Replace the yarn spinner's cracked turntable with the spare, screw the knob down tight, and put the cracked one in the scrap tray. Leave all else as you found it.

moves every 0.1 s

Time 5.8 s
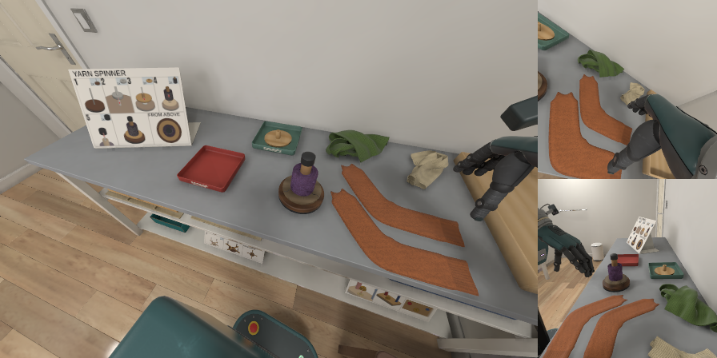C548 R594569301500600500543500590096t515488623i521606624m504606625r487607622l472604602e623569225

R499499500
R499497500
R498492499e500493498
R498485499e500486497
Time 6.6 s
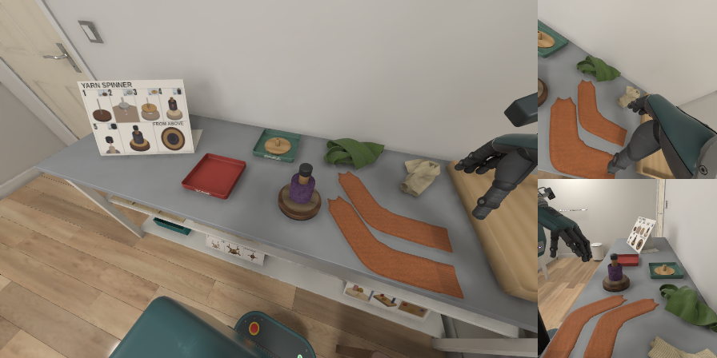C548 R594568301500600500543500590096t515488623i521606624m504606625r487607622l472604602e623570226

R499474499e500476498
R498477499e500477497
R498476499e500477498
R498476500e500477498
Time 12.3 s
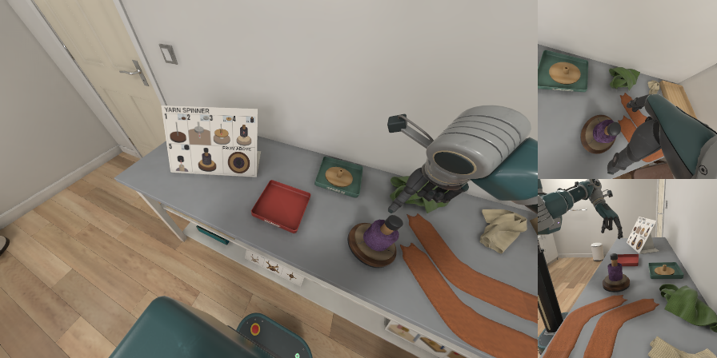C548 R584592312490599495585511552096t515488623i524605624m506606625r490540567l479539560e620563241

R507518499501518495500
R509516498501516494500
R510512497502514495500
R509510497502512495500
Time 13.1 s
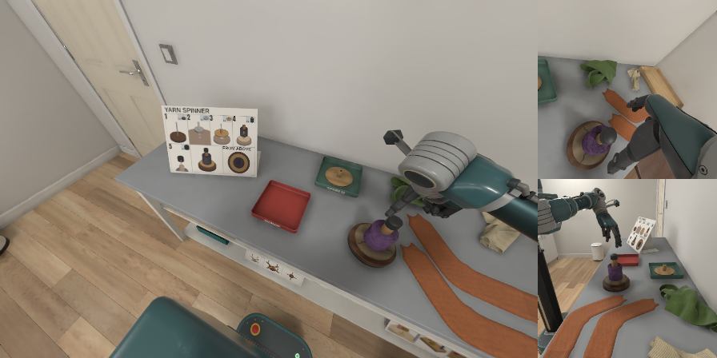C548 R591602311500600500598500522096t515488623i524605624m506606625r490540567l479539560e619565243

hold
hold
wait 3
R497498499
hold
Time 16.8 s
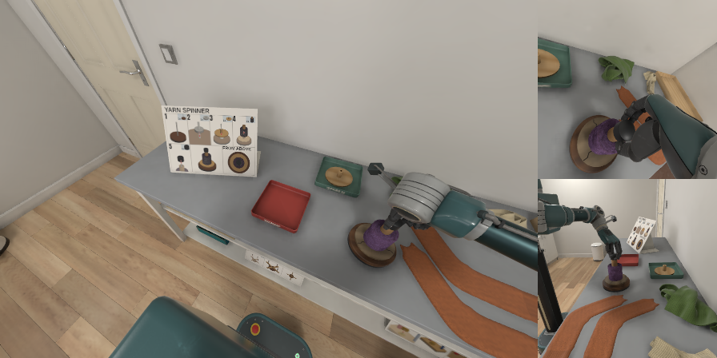C548 R591620311500600500592500540034t515518624i524568625m507566625r490540566l478539560e621564237

R498502499500489500500t501513498i499492498m499496498r500500499l500500499
R498500499501481500500t502523495i499487497m499492497r500500497l501500497
R499500499501472500500t501519496i499490498m499493498
R499499500500463500500t501520495i499489497m500492497r500500497e507493463
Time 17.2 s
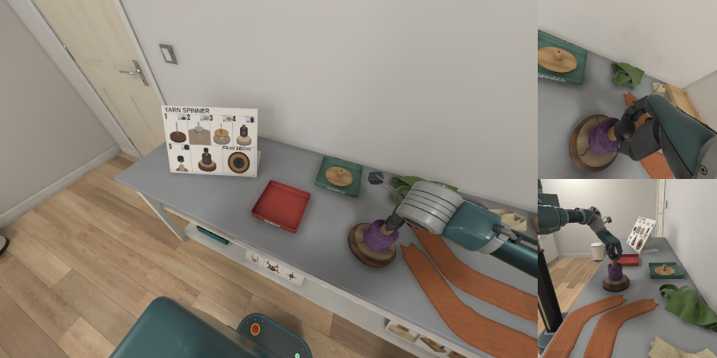C548 R591621311500600500582500557029t516522624i524567625m506565624r490540564l479539558e623564230

R498499500500455500500t499523494i498487497m500492497r500500497l501500497
R497498500500449501500t498526492i498484495m500491496e504491457
R497497500501449501500t496529490i498482494m500491496r500500497
R497497499501452501500i498480493m500489495r500500497l500500498
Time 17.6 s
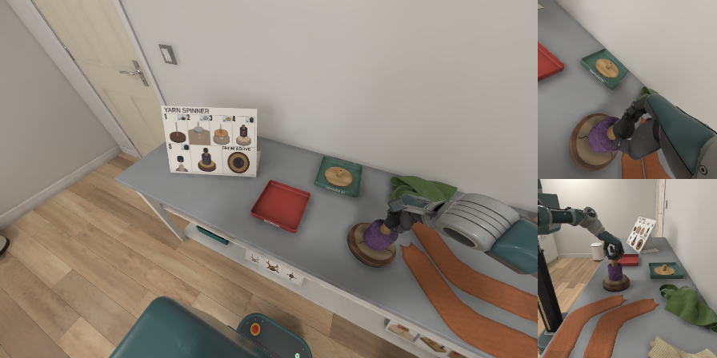C548 R591621311500600499532501595026t518524624i523568626m505563624r490540561l479539555e624561215

R497497498501456500500i498481494l500500498
R498497498500459500500r500501497l500501498
R499496498500461500500
R499496499500461501500e501499510
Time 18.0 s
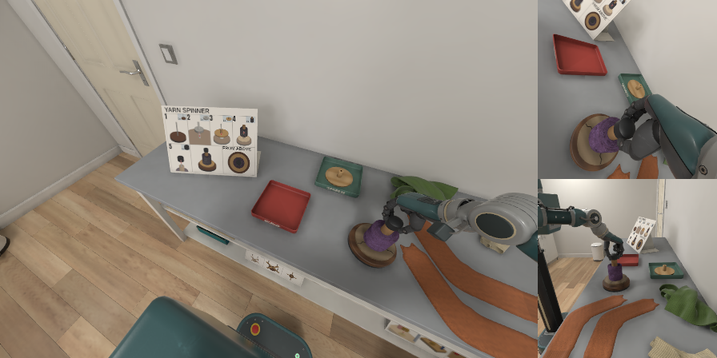C548 R591621311501600500465500594026t514525624i524568626m505565624r490541557l479540552e624560211

R499496499500459501500t502527491r499501499l500501499e501498517
R499496499500455500500e500500525
R499496499500452500500
R499497499499446500500r500502499l500501499
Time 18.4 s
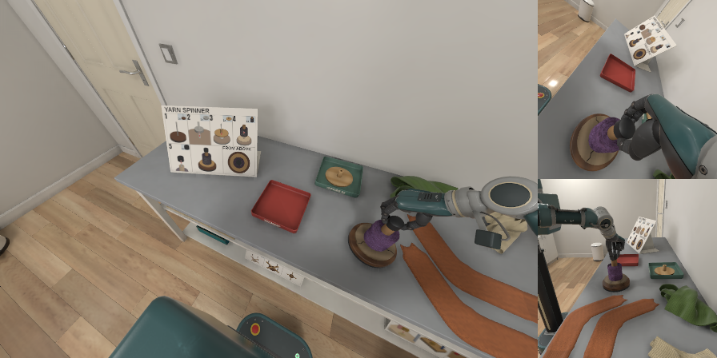C548 R591620311500600501418500557026t514525624i524568626m505565624r490541557l478541551e624561220

R499497499499440500500
R498497499499437500500e488501557
R498497499499438499500
R499496498499446499500
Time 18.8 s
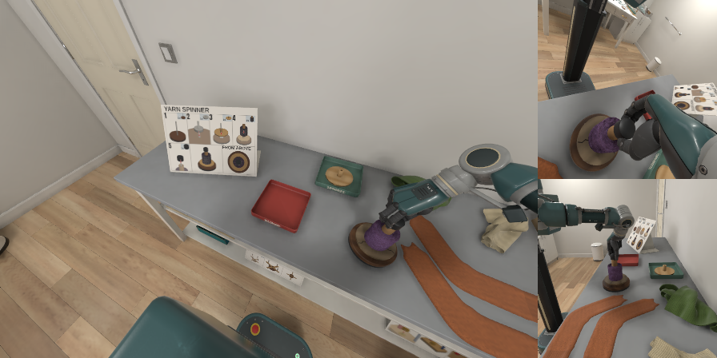C548 R591619311500600501403500476026t513525624i524568626m505565624r490543556l478542551e620561240

R500496498499457499500
R501496498498475499500
R500496499499490499500
R500497499499498499500
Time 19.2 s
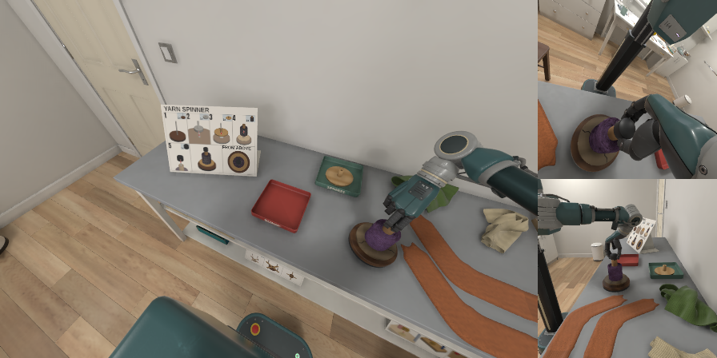C548 R591619311499600500420499440026t513525624i524567626m505565624r490543556l478542551e616562249

hold
hold
Rt502515496i499489497m500493497
R500496499t500501500i500499500m500499500
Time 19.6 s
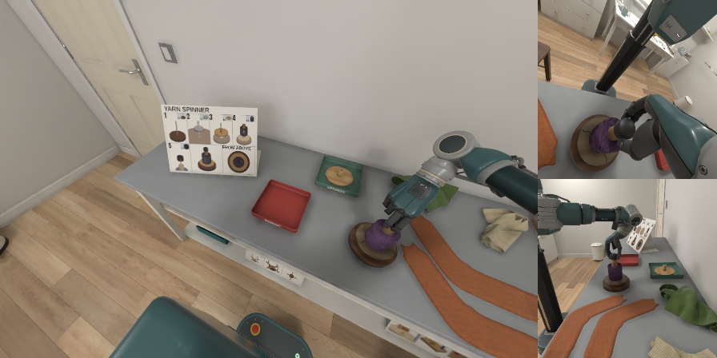C548 R591619311499600500421499439027t513524624i524568626m505565624r490543556l478542551e616562250

R500497499500501499500t500499500i500501500m500501500
R500497499t500499500i500501500m500501500
R500498499499503499500t500498499i500501499m500501499e500495499
R500498499499509499500t500497500i499501500m500500499e502496495
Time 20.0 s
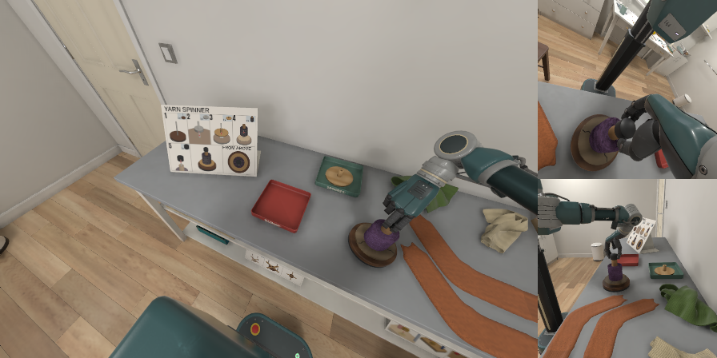C548 R591619311500600500419500442033t512522623i524571626m505570625r490543556l478542551e616562250

R500498499500528499500t501493500i499507499m501506499r500499502l500499501
R499498498500548500500t502495501m501506500r500498506l501498505
R500498497500560500500m501507500r500499504l500498504e516500450
R498498497499562501500i500501500m501503500r500497504l501498504
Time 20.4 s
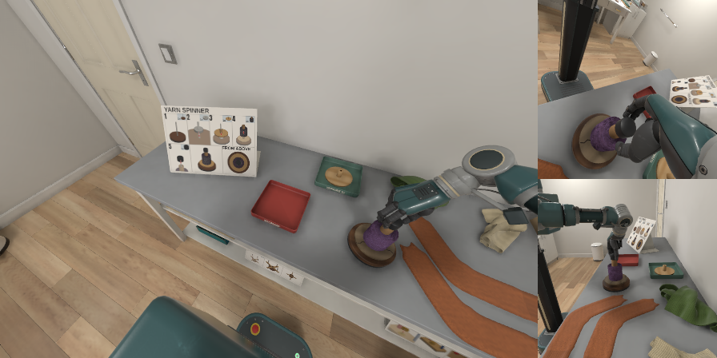C548 R591621311501600500400501504045t514517624i523578625m506577625r490541560l478540555e621564236

R497498498500562501500t501500500m501500500r500498504l500499504
R497500499500560500500i501499500l501499504e507495451
R497499499500555500500m500499500l500500503
R497498499501549501500i500499500r500500502
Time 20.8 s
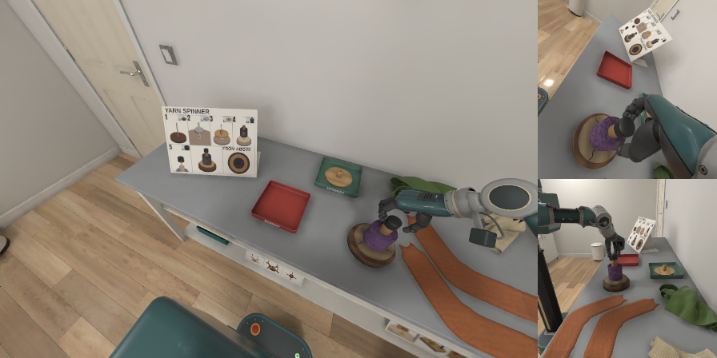C548 R591620311501600499428501569044t515517624i524577625m507577625r490539564l479539559e624561218

R497498499501544501500r500501501
R497499499500540500500r500501501
R497499499500538500500r500501501e499495494
R498499499500539500500
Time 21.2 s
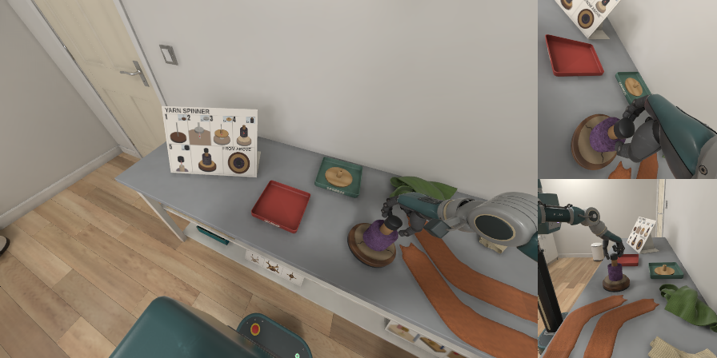C548 R591619311500600499484500599044t515517624i523576625m507577625r490540566l478539559e624558211

R499499500500542500500
R498499501500546500500
R498499501500549499500
R498499501500555499500
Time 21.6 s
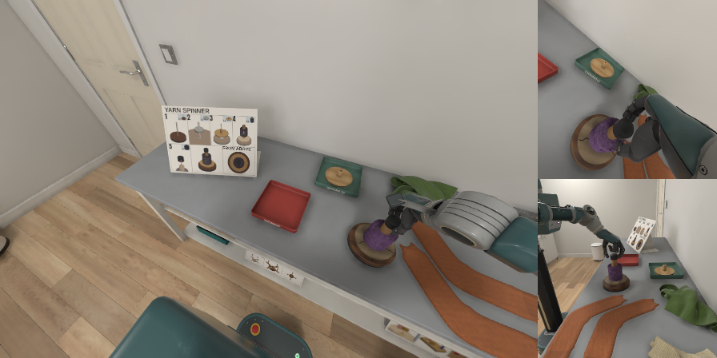C548 R591619311499600500548501588044t515517624i523576625m507577625r490540566l478539559e624558218

R499499501500560499500
R499499500500562499500e489504560
R499500500499557499500
R499499499499542499500e488500540
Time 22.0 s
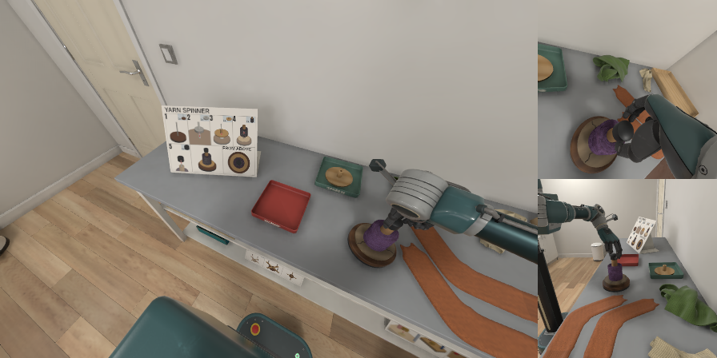C548 R591619311500600501597500526044t515517624i523576625m507577625r490540566l478539559e620560239

R498500498499525500500
R499499498499511500500e497496510
hold
hold
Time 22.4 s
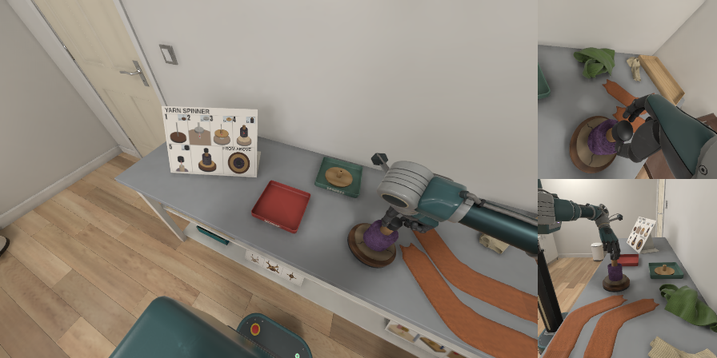C548 R591619311500600501599500511044t515517624i523576625m507577625r490540566l478539559e618560245

hold
hold
R498500500t500504500i500497500m500496500
R497501500500499500500t500505500i500496500m500495500
Ri500496500
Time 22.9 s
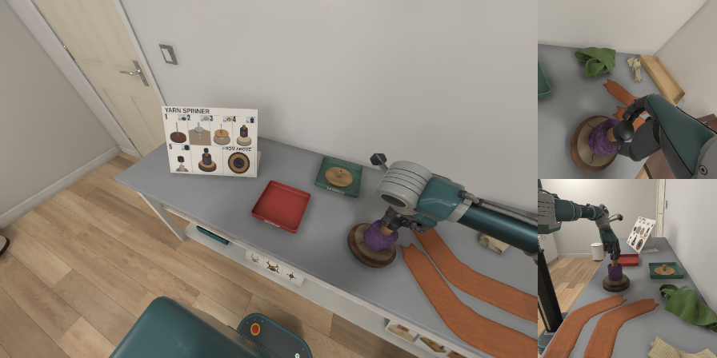C548 R591620311500600500599500512037t515521624i523573625m507573625r490540566l478539559e618560246

R497500499500499500500t500504500i500496500m500495500
Rt500504500i500496500m500495500
R498499499500499500500i500496500m500495500
R499500500500497500500t501500500i500501500m500499500
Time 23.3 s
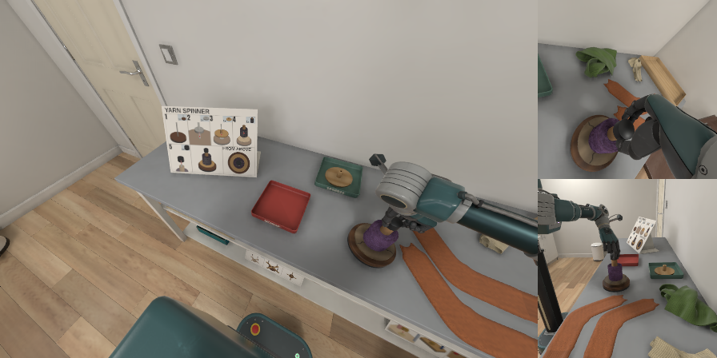C548 R590620311500600500599500513032t515523624i524570625m507570626r490540566l478539559e618560245

R499500500500492499500t501507499i500498500m500497499r500500499l501500499
R499500500500474500500t501513497i499495499m499494498r500500497l501500497
R499500500500454500500t501517496i499492498m499493497e513495457
R499499499500443500500m500492497r500500497
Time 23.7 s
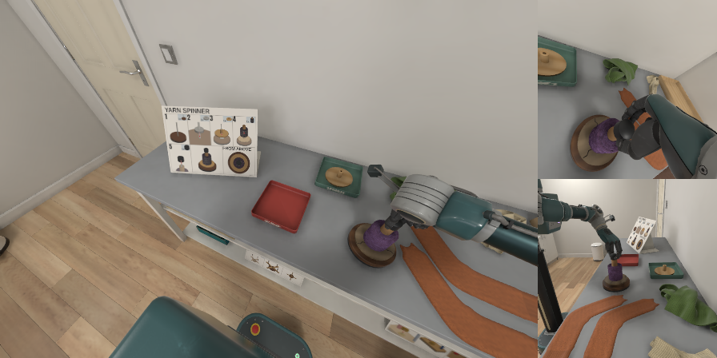C548 R591619311500600499584500555030t516524624i523570625m506569625r490540563l479539557e621559237

R498499499500441500500r500500497l501501498
R498499499501443500500t500516496i499491498m500492498l501501498
R498499499501445501500r500500497l501501498
R498499499501449501500r500500497l500500498
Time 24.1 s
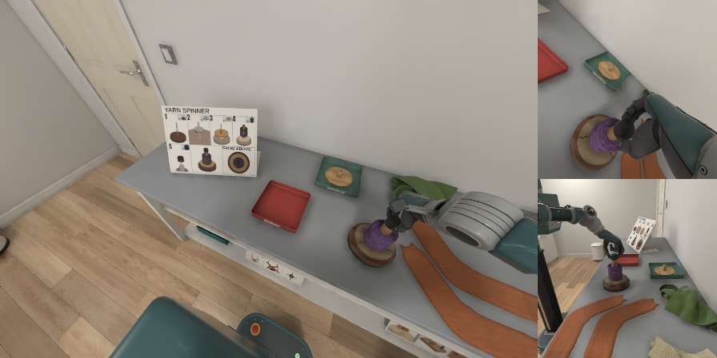C548 R590619311500600499520501598029t515525624i523570625m506569625r490540560l479540554e624559216

R498499499501455501500m500491497l500500498
R498499499500460501500r500501497l500500498
R498499499500462501500
R498499499500463501500
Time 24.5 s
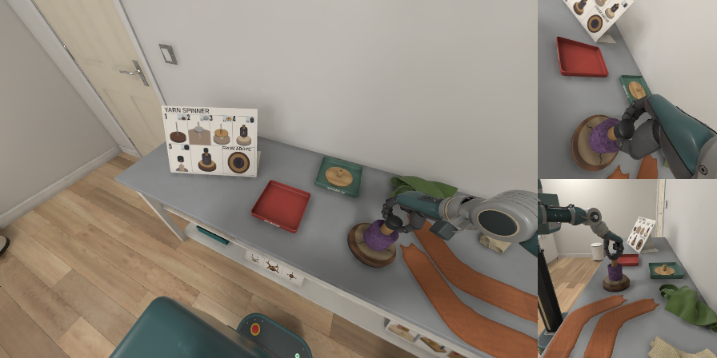C548 R590619311500600500463500593029t515525624i523570625m506569625r490541557l479540552e624559212

R498499499500463500500r499501499l500501499
R498499499500459500500
R499499499500455500500
R499499499500450500500t501516496r500502499l500501499
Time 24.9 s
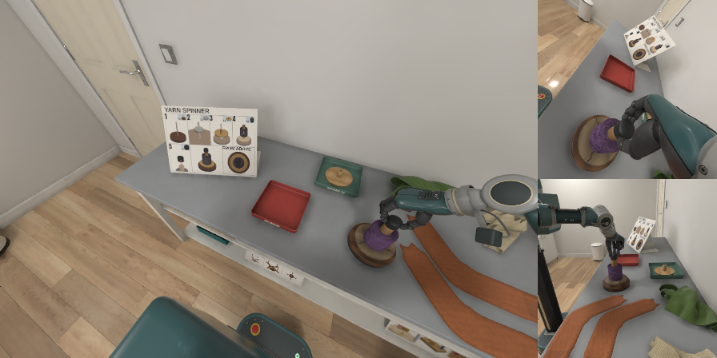C548 R590619311500600500418500557029t514525624i523570625m506569625r490542557l478541551e624561218

R498499499500445500500
R498499499500442500500
R498499499500441500500
R498499499500441499500
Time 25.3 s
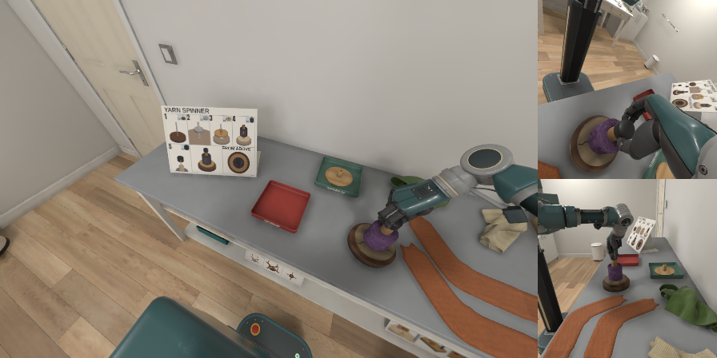C548 R590619311499600500402499479029t514525624i523569625m506569625r490543556l478542550e620565237

R498499499500440499500
R498499499500445499500
R498499499499460499500
R498499499499477499500
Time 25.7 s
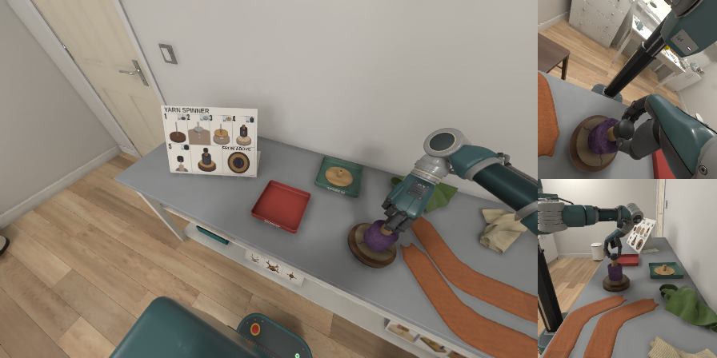C548 R590619311499600500436499423029t515524624i523569625m506568625r490543556l478542550e614566252

R499499499500490499500
hold
hold
Rt501515496i499493498m501494498
Rt500507498i500497499m500497499e500494500
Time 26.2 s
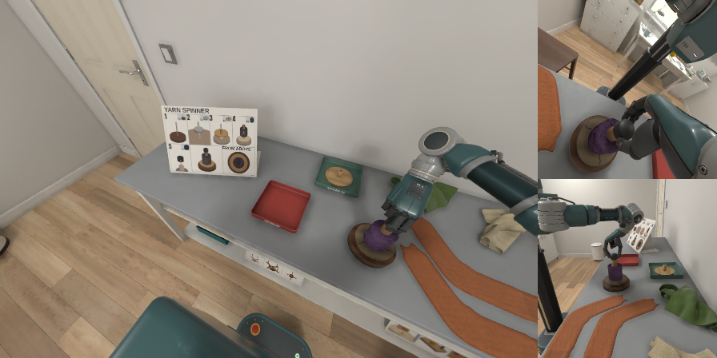C548 R590619311499600500440499420029t515524624i523569625m506568625r490543556l478542550e614566254

Rt500499500i500501500m499500500
R499499499500501499500t500499500m500501500e500494500
R499500499500503499500t500499500i500502500m500502500e500497501
R499500499500508499500t500499500i500502500m500503500e502499496
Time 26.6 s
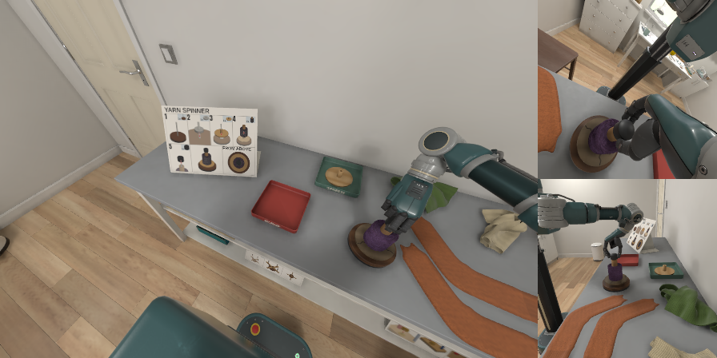C548 R590619311500600500438500421033t514521624i523570625m506570625r490543556l478542550e614563254

R499499499500527500500t500497500i500504500m500504500
R499499499500546500500t501495500i500504500m500505500r500498504l500498504e514503470
R500499499500556500500t501496500i500504500m501504500r500499503l500499503
R499499499501558500500t501498500r500498507l501498506
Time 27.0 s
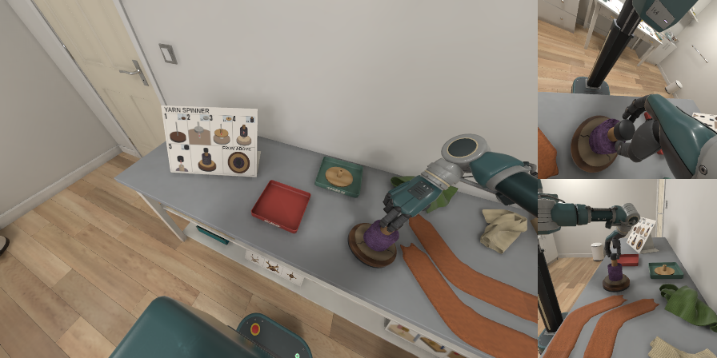C548 R590619311500600499407500464042t515517624i524575625m506575625r490542559l478540553e618564244

R498499499501559500500r500499504l500499503
R498499499501559500500m500501500r500500504l500500502
R499499500501558500500r500500502l500500502
R499499500501557500500r500500502e505492456
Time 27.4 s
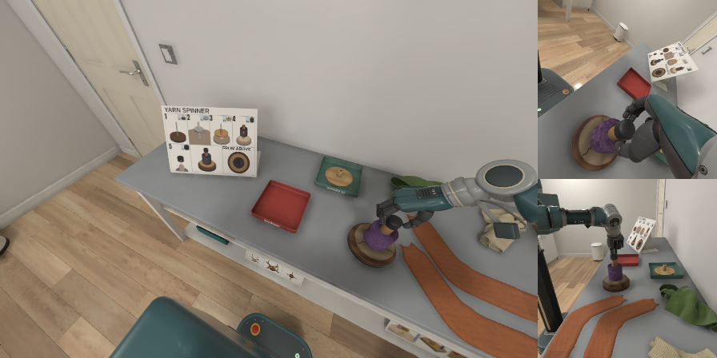C548 R590619311501600499406501535044t515517624i524576625m506576625r490541563l478540556e623564224

R498499500501552501500r500500502
R498499500501546501500r500500502l501500502
R498499500501541500500r500499501
R498499500501538499500r500499501
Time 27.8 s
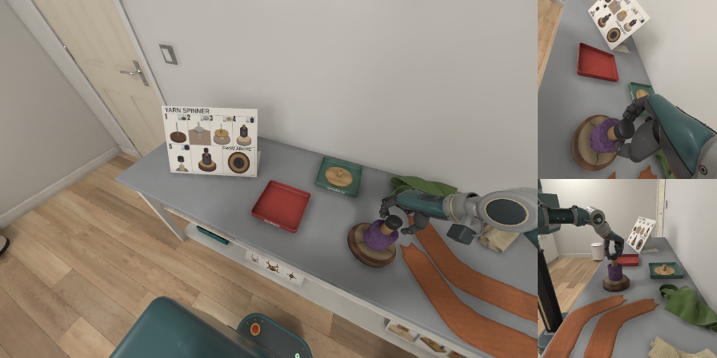C548 R591619311500600499457501590044t515517624i524576625m506576625r490541566l479539559e624561213

R497499499500537500500
R497500499500538500500e501496501
R498500500500541500500
R499499501501545499500
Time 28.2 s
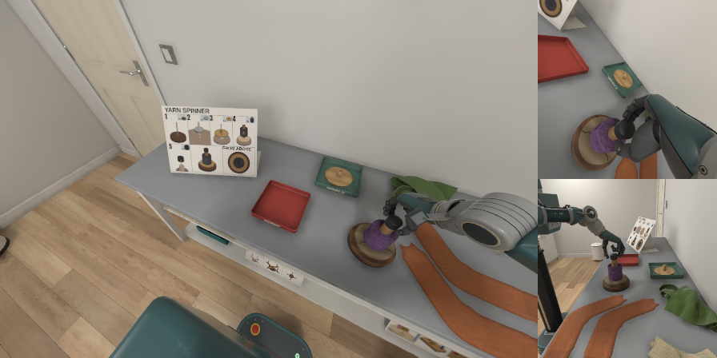C548 R590619311500600499502501600044t515517624i524576625m506576625r490540566l479540559e624560213

R499499500500549500500e499501530
R499499500500554500500
R499499500500557499500
R498500500499559499500e489505558
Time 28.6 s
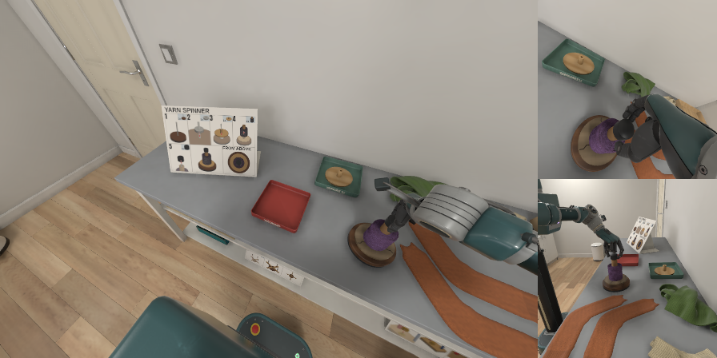C548 R590619311499600501567500574044t515517624i524576625m506576625r490540566l479540559e623561229

R498499500499552499500
R498499500499536499500
R499500498499520499500
R499500498499509500500
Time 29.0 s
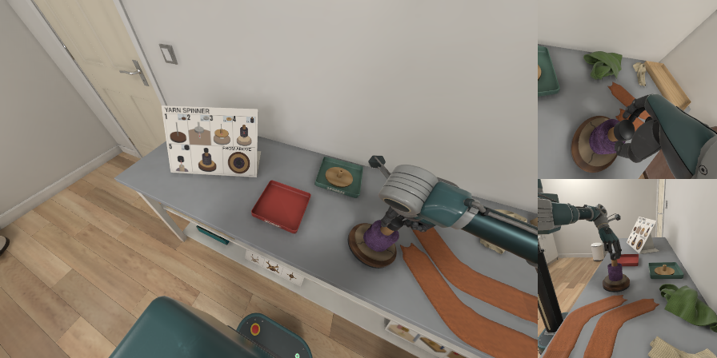C548 R590619311500600501598500521044t515517624i524576625m506576625r490540566l479540559e619563243

hold
hold
hold
R499500499t500505500i500496500m500495500
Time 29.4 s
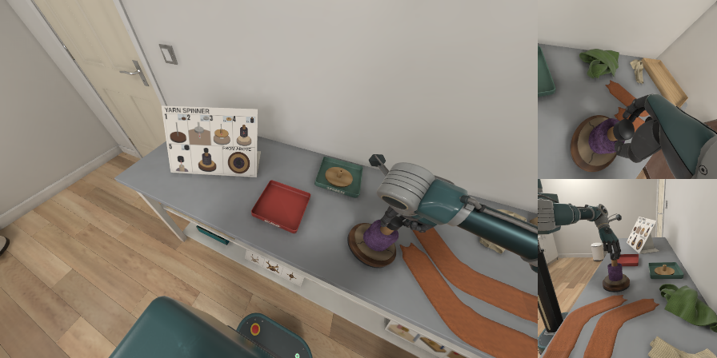C548 R590619311500600500599500516044t515517624i524576625m506576625r490540566l479540559e619564244

R500500499500499500500
Ri500496500
Rt500504500i500496500m500495500
R498500500500499500500t500499500i500496500
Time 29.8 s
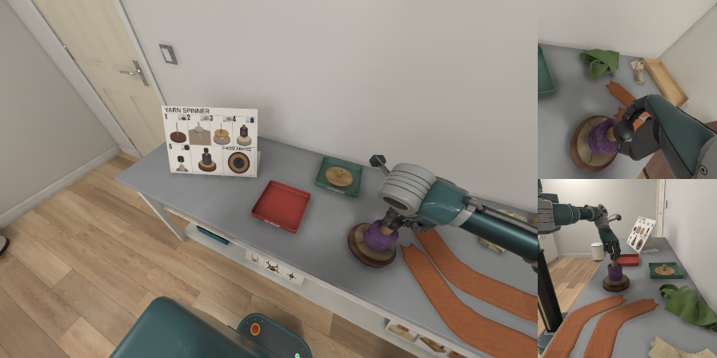C548 R591619311500600500598500517033t515522624i523570625m506570625r490540566l479540559e619564244

Ri500496500m500495500
R498499499500497500500t500501500i500501500m500499500
R498499499500492500500t500508499i500498500m500497499r500500499l500500499e502494494
R498500500500473500500t501515497i499495499m500495498r500500497l500500497
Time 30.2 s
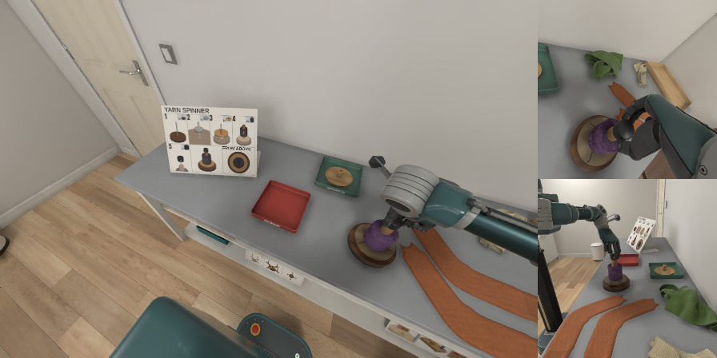C548 R590619311500600500597500523033t516522624i524570625m506569625r490540566l479540559e619562242

R498499500500452500500t501517496i499492498m500492497
R498499499500440500500r500500497e513496441
R498499499500438500500t501514497i499492498m500491497r500500497l501501498
R498499499501443500500t500515496i499491498l501501498e505493450
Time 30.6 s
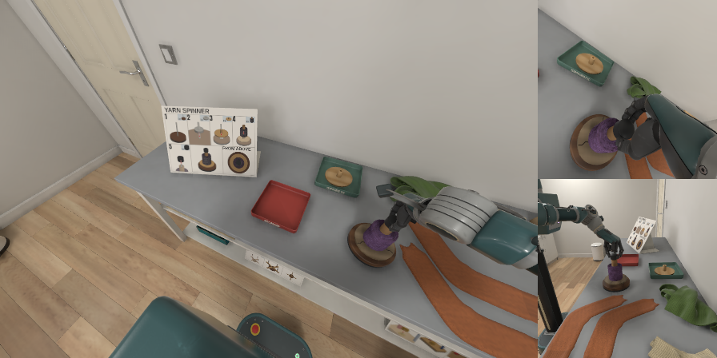C548 R590619311500600499547501588030t516524624i523570625m506569625r490540562l479540556e623561223

R498499499501449501500r500500497l501501498
R498499499501454501500r500500497l500500498
R498499499501458501500m500490497l500500498
R498499499500461501500t501515497r500501497l500500498
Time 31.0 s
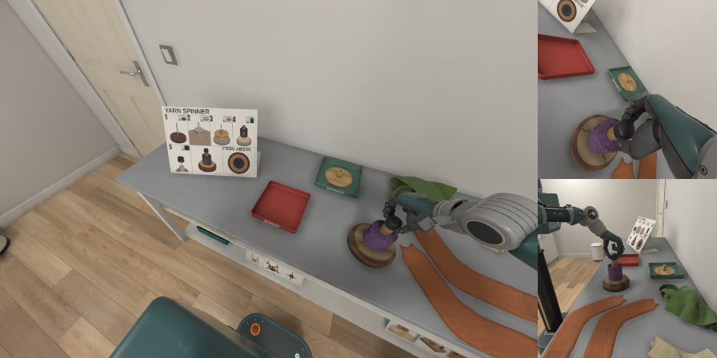C548 R590620311500600500485500599030t515524624i524570625m506569625r490540559l479541553e624560211

R499500499500463501500
R499500499500463500500l500501498
R498500498500461500500
R498500499499458500500r499501499
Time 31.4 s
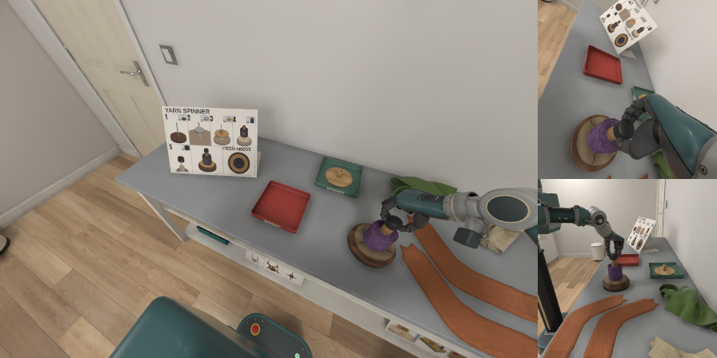C548 R590620311501600501436500577030t515524624i524570625m506569625r490541557l478541551e624561214

R498500499499451501500
R498500498499444500500
R498500498499440500500r500502499
R498500499499438500500
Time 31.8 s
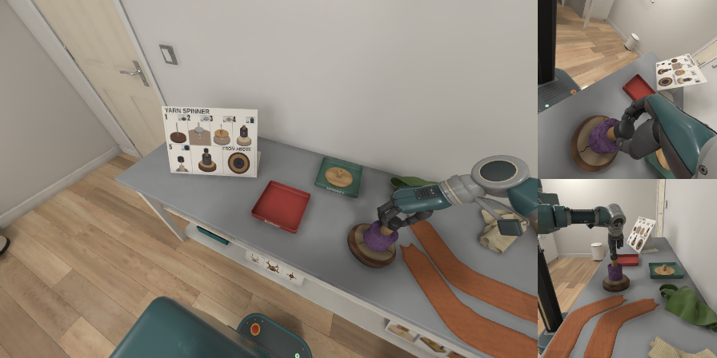C548 R590620311500600500400500510030t515524624i523569625m506569625r490543556l478542551e622564229

R499500499500437500500t502514496i499492498m500491497
R499500499500437500500t502515496
R499500499500445499500t502516496i499492498
R499499499499457499500
